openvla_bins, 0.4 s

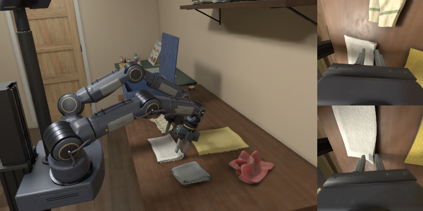R 106 222 1375, -33 92 23, 92 26 29, 28. L 62 156 1572, -32 92 23, 92 25 30, 28. Base. Camera 711, -8 -94 -33

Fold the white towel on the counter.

128 126 127 129 129 124 64 129 122 126 129 132 122 66 128 128 128
